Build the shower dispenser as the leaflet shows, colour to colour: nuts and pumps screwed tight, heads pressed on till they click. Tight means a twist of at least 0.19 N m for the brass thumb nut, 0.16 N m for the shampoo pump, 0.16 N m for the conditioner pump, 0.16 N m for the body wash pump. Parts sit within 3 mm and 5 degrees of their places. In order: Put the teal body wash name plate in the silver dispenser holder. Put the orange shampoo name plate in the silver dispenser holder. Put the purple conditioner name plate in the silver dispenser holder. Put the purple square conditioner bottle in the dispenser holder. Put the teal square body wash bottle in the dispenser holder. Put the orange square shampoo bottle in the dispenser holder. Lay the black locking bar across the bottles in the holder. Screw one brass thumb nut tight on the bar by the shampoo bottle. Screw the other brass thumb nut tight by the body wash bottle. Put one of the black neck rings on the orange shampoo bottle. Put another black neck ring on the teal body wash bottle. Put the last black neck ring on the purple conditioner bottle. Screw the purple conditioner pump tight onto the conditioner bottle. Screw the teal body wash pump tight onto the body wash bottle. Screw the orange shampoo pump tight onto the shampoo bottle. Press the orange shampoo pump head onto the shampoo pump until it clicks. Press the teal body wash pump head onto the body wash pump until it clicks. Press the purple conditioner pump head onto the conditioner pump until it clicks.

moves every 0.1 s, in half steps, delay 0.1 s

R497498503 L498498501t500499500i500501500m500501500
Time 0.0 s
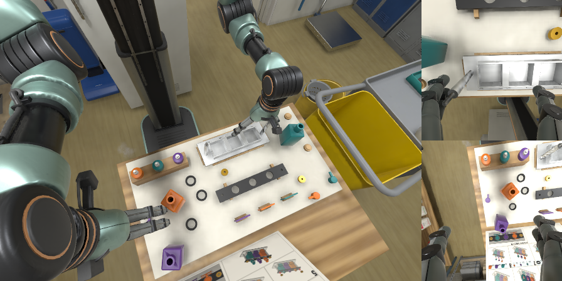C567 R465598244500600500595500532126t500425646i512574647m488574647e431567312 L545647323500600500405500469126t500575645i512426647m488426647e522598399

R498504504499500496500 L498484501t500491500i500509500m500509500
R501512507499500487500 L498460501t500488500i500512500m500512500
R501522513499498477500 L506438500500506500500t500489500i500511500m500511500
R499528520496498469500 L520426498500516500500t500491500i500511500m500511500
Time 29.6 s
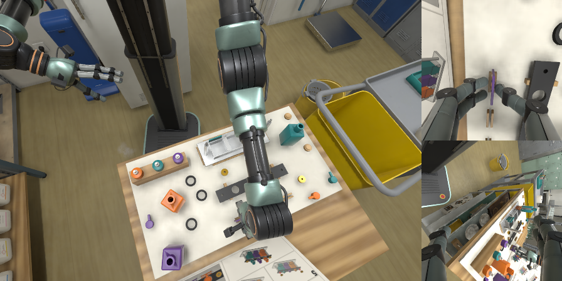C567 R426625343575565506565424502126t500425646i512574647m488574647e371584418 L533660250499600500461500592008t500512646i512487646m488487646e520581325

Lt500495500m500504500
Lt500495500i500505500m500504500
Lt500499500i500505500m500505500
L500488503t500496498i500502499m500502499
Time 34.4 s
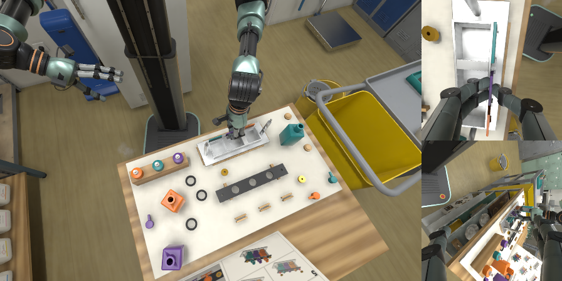C567 R426625343575565506565424502126t500425646i512574647m488574647e371584418 L527658324503600494460507591000t500507645i512491646m488491646e534588405

Lt500489495i500509496m500509496
Lt500496499i500503499m500503499
Lt500501500i500499500m500499500
Lt500502500i500498500m500498500
Lt500503500i500497500m500497500
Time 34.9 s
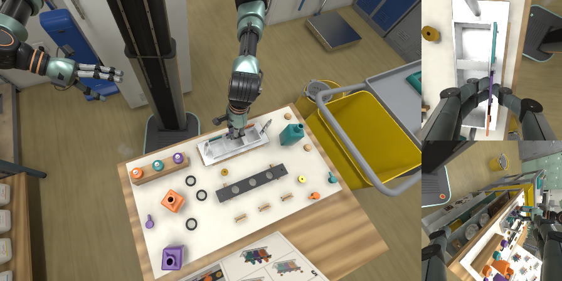C567 R426625343575565506565424502126t500425646i512574647m488574647e371584418 L527657324503600494460507591001t500508646i512490646m488489646e534588405

Lt500504500i500496500m500496500
Lt500514500i500488500m500488500
Lt500521500i500481500m500480500
Lt500526500i500475500m500475500
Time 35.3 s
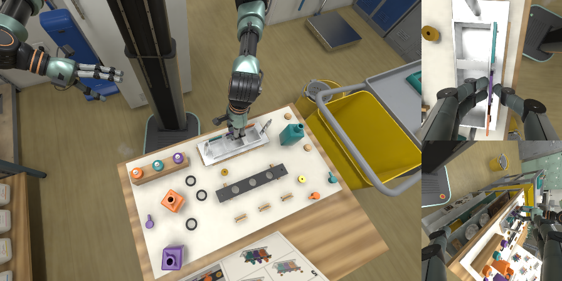C567 R426625343575565506565424502126t500425646i512574647m488574647e371584418 L527658324503600494460507591016t500516646i512483646m488483646e534588405

Lt500522499i500479500m500479500
Lm500487500
Lt500507500
Lm500498500
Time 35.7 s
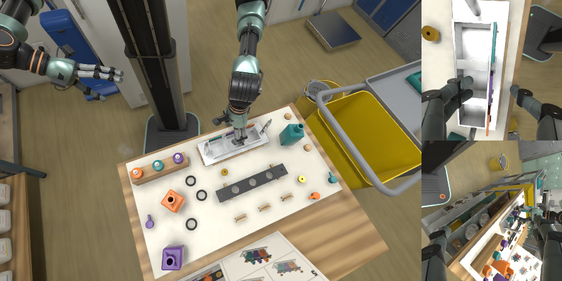C567 R426625343575565506565424502126t500425646i512574647m488574647e371584418 L527658324503600494460507591063t500541645i512461647m488460647e534588405

hold
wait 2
L499494498
L497478487500502500500
L493462468501504502500
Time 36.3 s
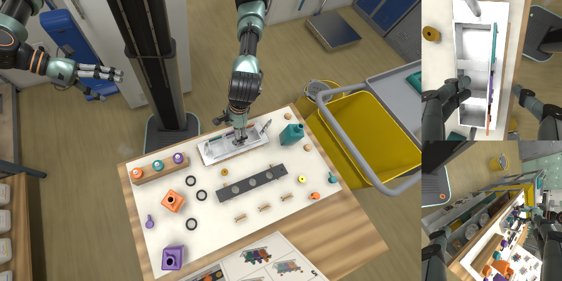C567 R426625343575565506565424502126t500425646i512574647m488574647e371584418 L527657324503600494460507591066t500542646i512459646m488459647e534588405

L487460437503508500500
L483466411503512500500
L478470394503516500500
L479474391503516500500
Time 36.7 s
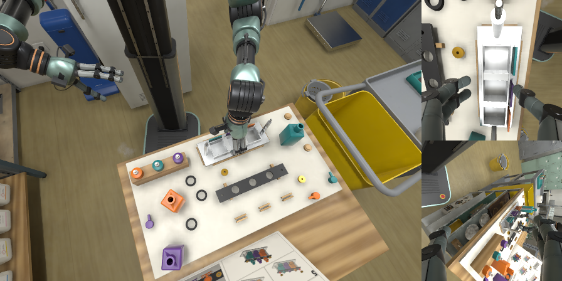C567 R426625343575565506565424502126t500425646i512574647m488574647e371584418 L523648306502600496468505595066t500542646i512459646m488459647e527596387

L478478394502514499500
L480478395502514499500
L480476395502516499500
L480474395501516502500
